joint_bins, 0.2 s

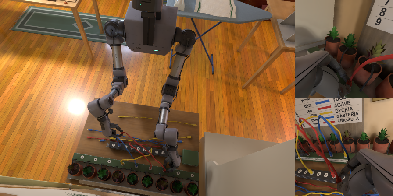R joints 28 -9 100 22 -94 32, 588 -87 146, -12 68 -72, 98 -5 -21, 0, tips 15 35 124, 21 55 125, 5 45 63, -12 42 56, -28 40 51. L joints 35 -8 63 -23 -53 85, 738 213 69, 54 -42 -73, -50 -86 13, 0, tips 15 -35 124, 21 -55 125, 5 -45 63, -12 -43 56, -28 -41 51. Torso joints 458. Base. Camera 880 84 1158, -48 -4 -87, -15 99 3

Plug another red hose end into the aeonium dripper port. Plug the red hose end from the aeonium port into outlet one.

128 128 128 128 128 128 1 127 128 129 128 128 128 128 128 128 128 128 128 128 128 128 128 128 128 128 128 128 0 128 128 128 128 128 128 128 128 128 128 128 128 128 128 128 128 128 128 128
